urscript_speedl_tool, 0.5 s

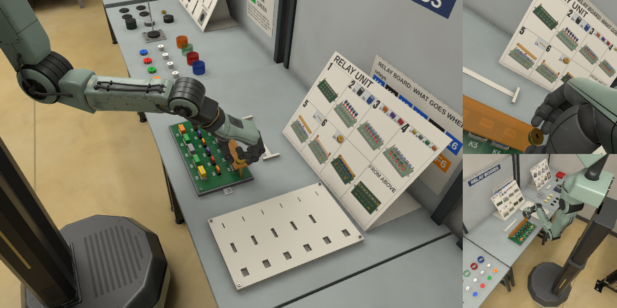R 19 691 681, 0 100 0, 98 0 18, 28, tips 19 32 148, 30 80 150, 8 80 150, -14 48 79. Base. Camera 784, 0 71 71, 100 1 0

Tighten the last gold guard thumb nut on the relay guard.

speedl(in_tool([-0.002, 0.000, 0.000, 0.00, 0.00, -1.23]), a=5)
rq_move(191)
set_thumb([0.000, 0.000, 0.000])
set_index([0.000, 0.000, 0.000])
set_middle([0.000, 0.000, 0.000])
set_ring([0.000, 0.000, 0.000])
set_base([0.000, 0.000, 0.000])
